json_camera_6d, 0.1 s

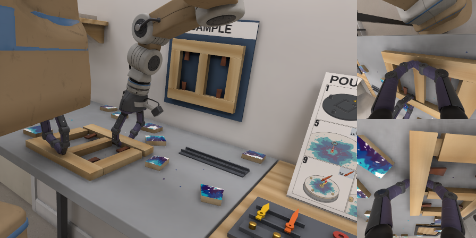R -148 58 776, -27 88 38, -54 19 -82, 29, tips 0 -20 144, 0 26 146. L -278 70 647, 26 96 3, -78 20 59, 0, tips 0 0 142, 0 -8 146. Base. Camera 1125, 10 -95 -28
{"right": {"position": [-0.148, 0.058, 0.776], "rotation": [0.795, 0.430, -0.427, -0.541, 0.186, -0.820], "gripper": 0.029, "thumb": [0.000, -0.020, 0.144], "index": [0.000, 0.026, 0.146]}, "left": {"position": [-0.278, 0.070, 0.647], "rotation": [-0.569, 0.175, -0.803, -0.780, 0.195, 0.595], "gripper": 0.000, "thumb": [0.000, 0.000, 0.142], "index": [0.000, -0.008, 0.146]}, "base": [0.000, 0.000, 0.000]}

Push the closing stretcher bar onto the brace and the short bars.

{"right": {"position": [-0.148, 0.058, 0.776], "rotation": [0.796, 0.430, -0.427, -0.541, 0.186, -0.820], "gripper": 0.014, "thumb": [0.000, 0.009, 0.130], "index": [0.000, -0.020, 0.121]}, "left": {"position": [-0.279, 0.079, 0.649], "rotation": [-0.568, 0.172, -0.805, -0.784, 0.186, 0.592], "gripper": 0.000, "thumb": [0.000, -0.024, 0.127], "index": [0.000, 0.035, 0.114]}, "base": [0.000, 0.000, 0.000]}
